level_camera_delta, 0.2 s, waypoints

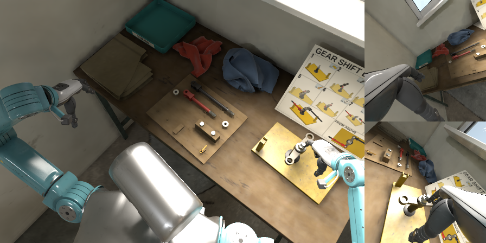R 389 879 288, 0 100 1, -15 -1 99, 59, tips 15 -1 125, 11 103 123, 7 44 74. L -334 669 396, 0 100 0, -24 0 -97, 96, tips 15 12 123, 21 -106 124, 4 -106 125. Base. Camera 1830, -5 89 45, 100 5 0

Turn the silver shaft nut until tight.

R488500494500498501494t501500500i503487503m500500500 L499500500 B500500500
